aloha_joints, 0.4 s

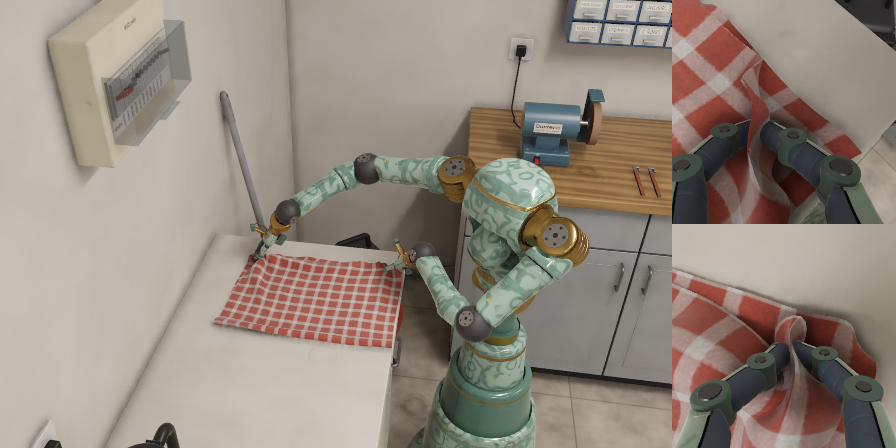R joints 65 70 -80 65 -110 41 -57, 460 -512 927, 49 -26 -83, -47 -88 0, 0, tips 0 -2 96, 0 6 97. L joints 50 -6 -94 103 34 -56 110, 176 -258 924, 0 -72 -70, -100 0 0, 0, tips 0 -7 94, 0 -13 96. Torso joints 438. Camera 1179 923 2169, -46 -67 -58, -82 57 -1
[0.870, -0.105, -1.642, 1.797, 0.588, -0.976, 1.921, 0.00, 0.000, -0.007, 0.094, 0.000, -0.013, 0.096, 1.141, 1.219, -1.399, 1.126, -1.927, 0.715, -0.993, 0.00, 0.000, -0.002, 0.096, 0.000, 0.006, 0.097, 0.438]

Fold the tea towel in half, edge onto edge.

[0.870, -0.105, -1.642, 1.798, 0.589, -0.976, 1.921, 0.48, 0.000, 0.028, 0.096, 0.000, -0.027, 0.097, 1.141, 1.219, -1.399, 1.126, -1.927, 0.716, -0.993, 0.47, 0.000, -0.028, 0.096, 0.000, 0.027, 0.097, 0.438]
